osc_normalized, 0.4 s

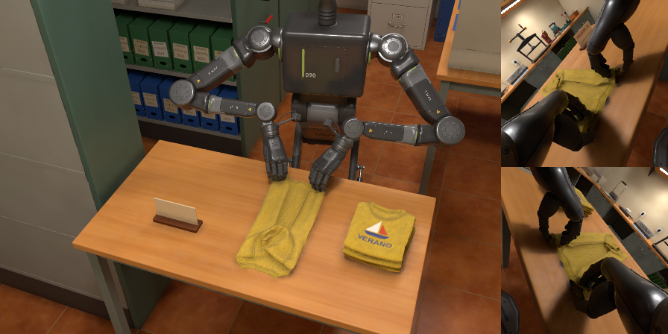R 289 -114 24, 6 2 -100, 91 42 6, 28, tips 15 25 125, 21 68 125, 4 68 126, -13 69 122, -28 71 109. L 313 30 23, 7 -6 -100, -75 66 -9, 28, tips 15 -26 125, 21 -69 125, 4 -69 126, -13 -69 122, -28 -71 109. Base. Camera 1717 157 1260, -75 -20 -64, -22 98 -5

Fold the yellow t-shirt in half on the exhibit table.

[0.001, 0.003, -0.035, 0.000, 0.000, 0.000, 0.41, 0.000, 0.000, 0.000, 0.000, 0.000, 0.000, 0.000, 0.000, 0.000, 0.000, 0.000, 0.000, 0.000, 0.000, 0.000, -0.001, 0.002, -0.034, 0.000, 0.000, 0.000, 0.41, 0.000, 0.000, 0.000, 0.000, 0.000, 0.000, 0.000, 0.000, 0.000, 0.000, 0.000, 0.000, 0.000, 0.000, 0.000, 0.000, 0.000, 0.000]
